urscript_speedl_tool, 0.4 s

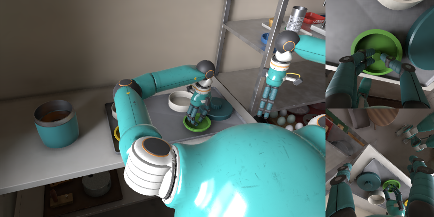R 397 548 773, 0 100 0, -47 0 -88, 126, tips 0 -75 146, 12 74 147, -12 74 147. L 165 683 832, 0 100 1, 84 0 54, 11, tips 0 10 145, 12 -18 146, -12 -18 146. Base. Camera 1534, 1 60 80, 100 -2 0

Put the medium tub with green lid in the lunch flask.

speedl(in_tool([0.000, 0.000, 0.000, 0.00, 0.00, 0.00]), a=5) # right
rq_move(0) # right
set_thumb([0.000, 0.000, 0.000]) # right
set_index([0.000, 0.000, 0.000]) # right
set_middle([0.000, 0.000, 0.000]) # right
speedl(in_tool([0.032, -0.028, -0.103, 0.00, 0.00, 0.00]), a=5) # left
rq_move(255) # left
set_thumb([0.000, 0.000, 0.000]) # left
set_index([0.000, 0.000, 0.000]) # left
set_middle([0.000, 0.000, 0.000]) # left
set_base([0.000, 0.000, 0.000])
